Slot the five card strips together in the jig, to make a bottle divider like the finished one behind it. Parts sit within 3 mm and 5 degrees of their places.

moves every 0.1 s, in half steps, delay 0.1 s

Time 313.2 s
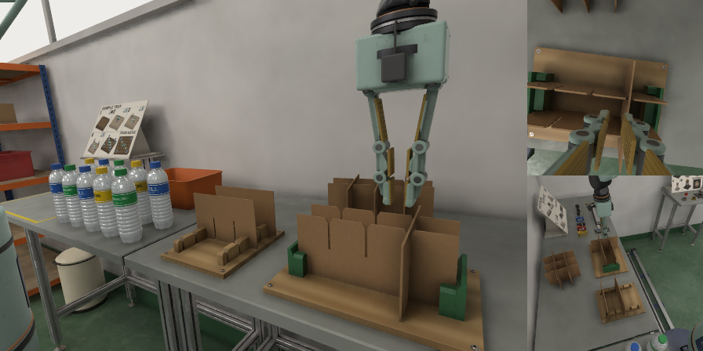C512 R551533369501600500582499443020e455383378

R433498548500540502500
R433498546502540502500
R431502546502538502500
R429502548502538504500
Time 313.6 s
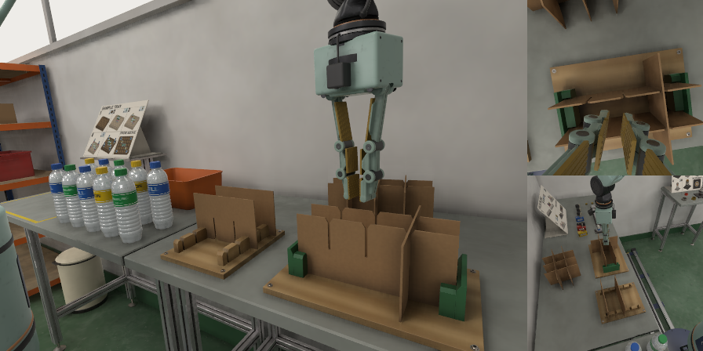C512 R537533379502600499563498422020e446375384

R431500550502538504500
R433500550502538504500
R433500548502540502500
R435500547502540502500
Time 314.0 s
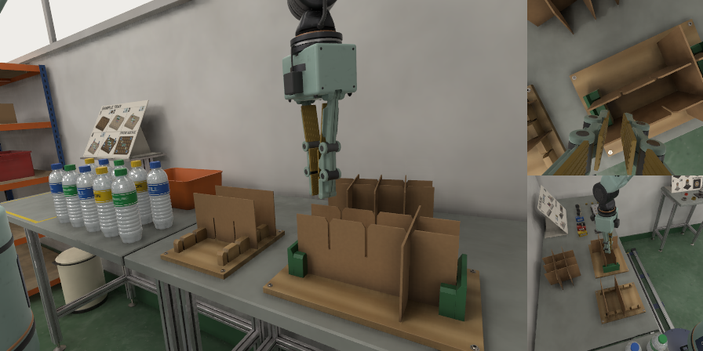C512 R519533391501600499536499407020e436367391

R433500545502538504500
R431496544502538504500
R433494546502538504500
R431496548502538502500
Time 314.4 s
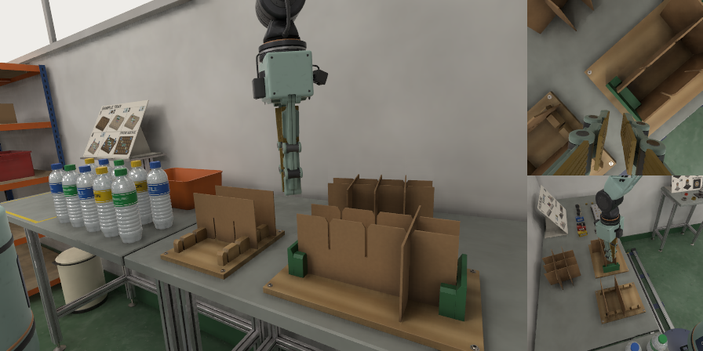C512 R506534400501600499511499401020e430362394

R433500548502538502500
R431500548502538504500
R431500546502538504500
R431502546502538504500
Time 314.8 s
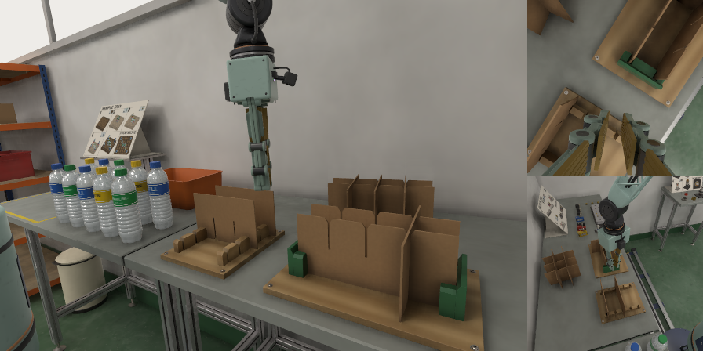C512 R492533411502600499483500401020e422357400

R431502548502538502500
R433500548502538502500
R433502546502536502500
R443510539502522504500
